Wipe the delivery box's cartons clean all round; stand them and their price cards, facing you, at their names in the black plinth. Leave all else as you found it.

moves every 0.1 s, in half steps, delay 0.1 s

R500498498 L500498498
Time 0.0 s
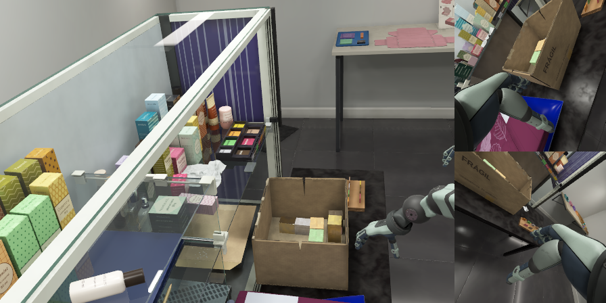C529 R663709564501600500421501562080t513490603i518589604m503590605r489590602e700634489 L583727497501600500578499437081t513510603i518411604m503411605r489410602e617644421

R500496498 L500496498
R502490498e498492502 L502490498e498492502
R502480496e498480502 L502480496e498482502
R500470496e498472502 L502472496e498472502
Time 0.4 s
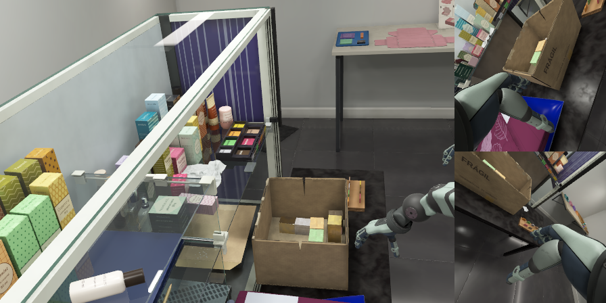C529 R663707564501600500421501562080t513490603i518589604m503590605r489590602e700632489 L583725497501600500578499437081t513510603i518411604m503411605r489410602e617642421

R500462496e498466502 L500464498e498466502
R500456498e498460502 L500456498e498462502
R502450498e500458500 L500450498e500458500
R502448498e500458500 L502448498e502458498
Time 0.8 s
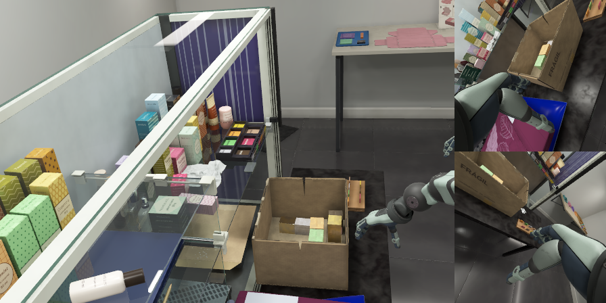C529 R663698564501600500421501562080t513490603i518589604m503590605r489590602e700623489 L582715497501600500578499437081t513510603i518411604m503411605r489410602e618633421

R502454498e498460500 L502456496e500460500
R500456496e498460502 L500458496e500462502
R500460496e498460502 L500460498e498462502
R500460498e498460502 L500460498e498462502
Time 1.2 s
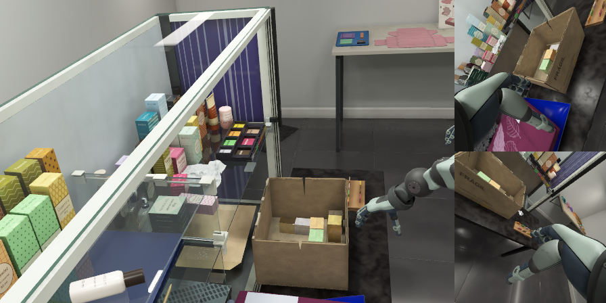C529 R663688564501600500421501562080t513490603i518589604m503590605r489590602e700614488 L583706497501600500578499437081t513510603i518411604m503411605r489410602e618624421

R502458498e498460502 L500458498e498462502
R502458496e498460502 L502460498e498462502
R500458496e498460502 L502458498e498462502
R500460498e498460504 L502460496e498462502
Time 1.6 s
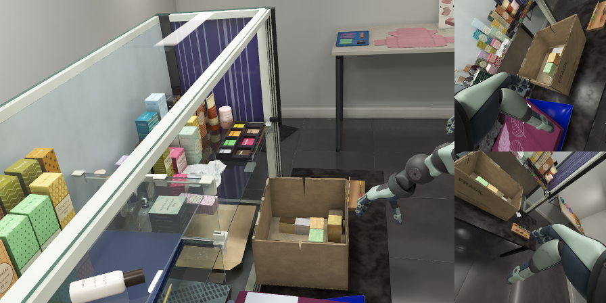C529 R663679564501600500421501562080t513490603i518589604m503590605r489590602e700605488 L583697497501600500578499437081t513510603i518411604m503411605r489410602e618615421

R500458498e498460504 L500458496e498460502
R502456498e498460502 L500456498e498460502
R502458496e498460502 L500458498e498462502
R500458496e498460502 L502460496e498462502
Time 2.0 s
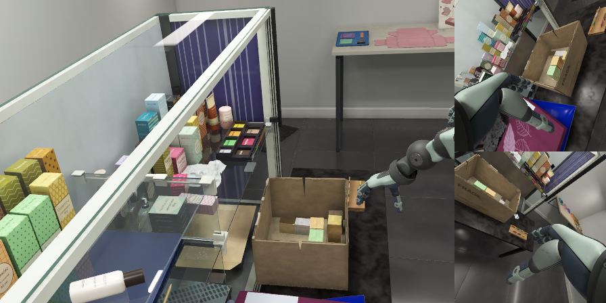C529 R663670564501600500421501562080t513490603i518589604m503590605r489590602e700596488 L582687497501600500578499437081t513510603i518411604m503411605r489410602e618606421

R500456496e498460502 L502460496e498460502
R502458498e498460502 L500458498e498462502
R502460498e498462504 L500460498e498462502
R500462498e496462504 L502462496e498462502
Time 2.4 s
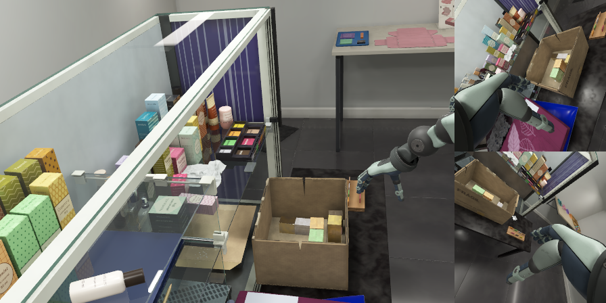C529 R663660564501600500421501562080t513490603i518589604m503590605r489590602e701587488 L582679497501600500578499437081t513510603i518411604m503411605r489410602e618597421

R500460496e496460502 L502460496e498462502
R502456496e498460502 L500456498e498462502
R502456496e498460502 L500458498e498462502
R500458496e498460502 L502460496e498462502
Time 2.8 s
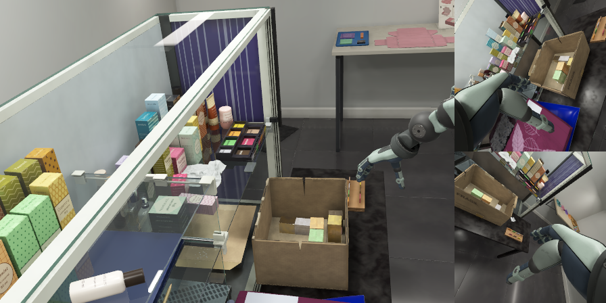C529 R663651564501600500421501562080t513490603i518589604m503590605r489590602e700578488 L582669497501600500578499437081t513510603i518411604m503411605r489410602e618588421

R500462496e498462504 L502462496e498462504
R502468498e496462506 L500468498e496464506
R502478498e494470506 L500478498e494472506
R500486498e496484504 L502488496e496486504
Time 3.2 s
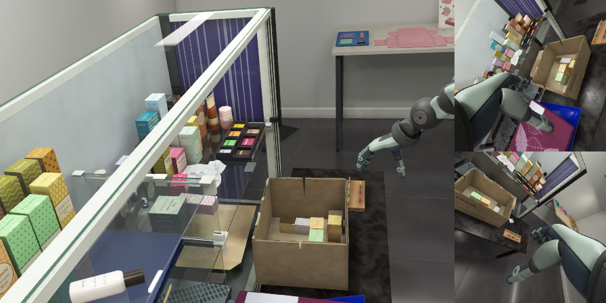C529 R663645564501600500421501562080t513490603i518589604m503590605r489590602e700570489 L582663497501600500578499437081t513510603i518411604m503411605r489410602e617580422

L502494496
hold
hold
hold
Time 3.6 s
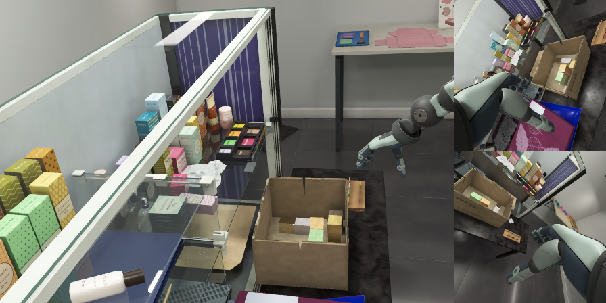C529 R663644564501600500421501562080t513490603i518589604m503590605r489590602e700569489 L583662497501600500578499437081t513510603i518411604m503411605r489410602e617579421

hold
L499504486
L496512472
L495522454
L493532434
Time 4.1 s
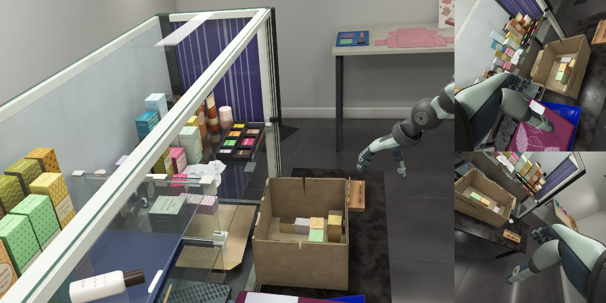C529 R663644565501600500421501562080t513490603i518589604m503590605r489590602e700569489 L582664494501600500578499437081t513510603i518411604m503411605r489410602e616579418

L492540418
L491546408
L491548406
L491550406
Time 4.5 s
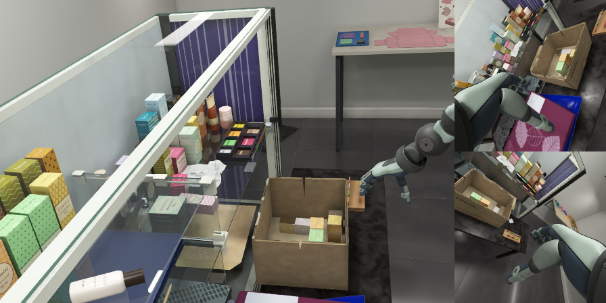C529 R663644564500600500421501562080t513490603i518589604m503590605r489590602e700569489 L580674476501600500578500437081t513510603i518411604m503411605r489410602e610578408

L491550404
L489548409
L486544421500498502500
L483538437
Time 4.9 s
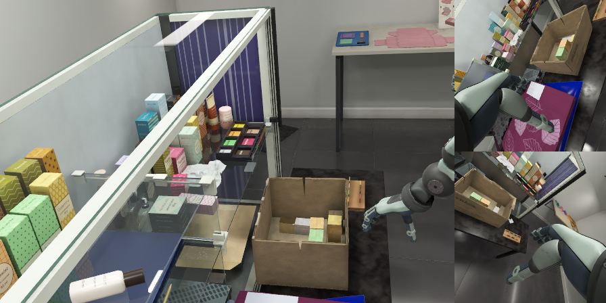C529 R663644564501600500421501562080t513490603i518589604m503590605r489590602e700569489 L577685456500600500578500437081t513510603i518411604m503411605r489410602e602582396

L485528457
L488516475
L495508488
hold
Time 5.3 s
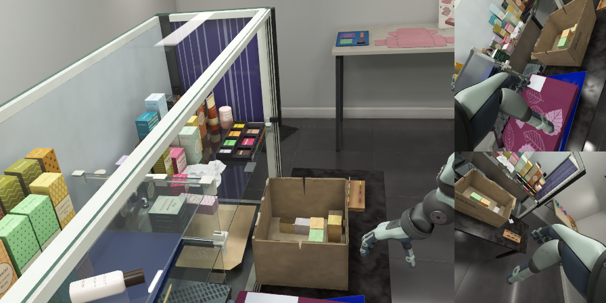C529 R663644564501600500421501562080t513490603i518589604m503590605r489590602e700569489 L573690448500600501578500438081t513510603i518411604m503411605r489410602e597585391

hold
hold
L502498498
hold
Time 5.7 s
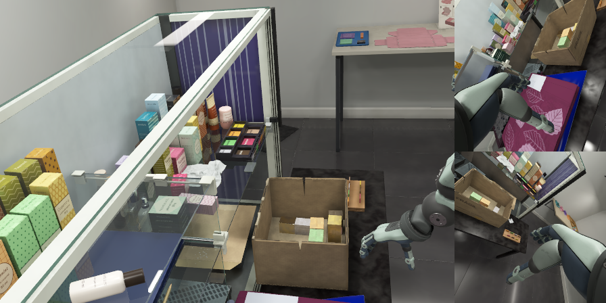C529 R663644564501600500421501562080t513490603i518589604m503590605r489590602e700569489 L574691448500600500578500438081t513510603i518411604m503411605r489410602e597585391

L502498496
L502496496
hold
hold
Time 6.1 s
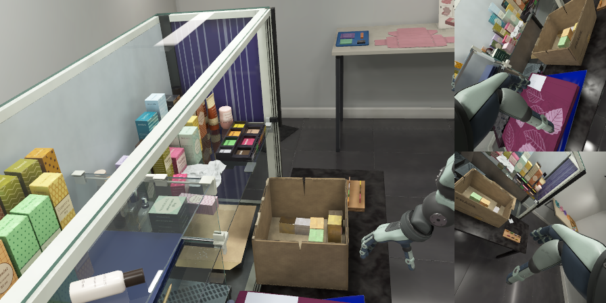C529 R663644564501600500421501562080t513490603i518589604m503590605r489590602e700569489 L574690447500600500578500438081t513510603i518411604m503411605r489410602e597585390

hold
R500500498
R496506496
R483518493498504498500
R471530490496506498500e485504509
R461542485496506498500e485506513
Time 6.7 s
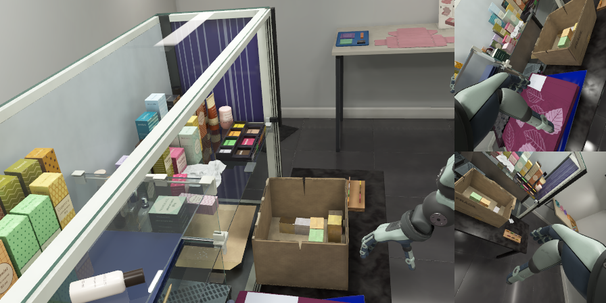C529 R660647563501600499423502563080t513490603i518589604m503590605r489590602e698570490 L574690447500600500578501438081t513510603i518411604m503411605r489410602e597585390

R452552479496508496500e477508514
R446562472496508494500e469510514
R441570462498508494500e465514517
R440578450498508494500e461516517
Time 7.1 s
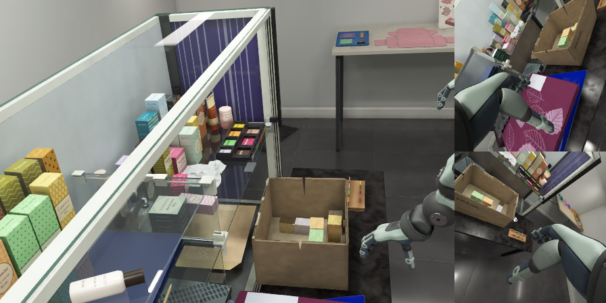C529 R649660558505600495426507567080t513490603i518589604m503590605r489590602e692572493 L573690447500600500578500438081t513510603i518411604m503411605r489410602e597585390

R444580442500508494500e459518517
R447580432502506496500e459520517
R450576425502502496500e459522515
R458568421502500498500e459524515
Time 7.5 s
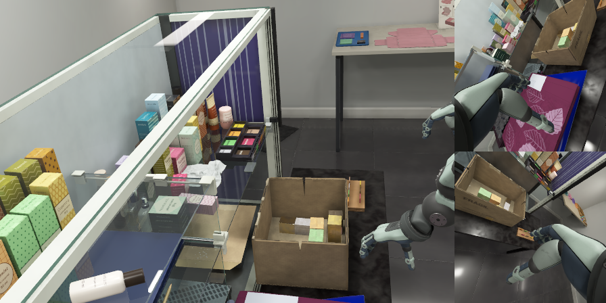C529 R636678545509599494430510571080t513490603i518589604m503590605r489590602e683576496 L573690447500600500578500438081t513510603i518411604m503411605r489410602e597585390

R464560416504498500500e461524513 L504498500
R468550416504494502500e465524513
R472540416504492504500e467524512
R476530420504492506500e471522510
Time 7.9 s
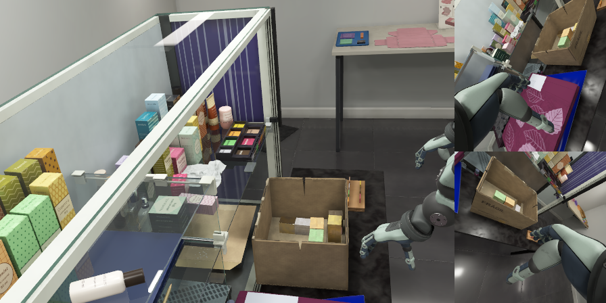C529 R627691527509600497428508569080t513490603i518589604m503590605r489590602e675581499 L574690447500600501578500438081t513510603i518411604m503411605r489410602e598585391

R481522427503492508500e475522508
R485514437501492508500e478518508
R488508447501492508500e484514507
R491504459501492508500e486514507
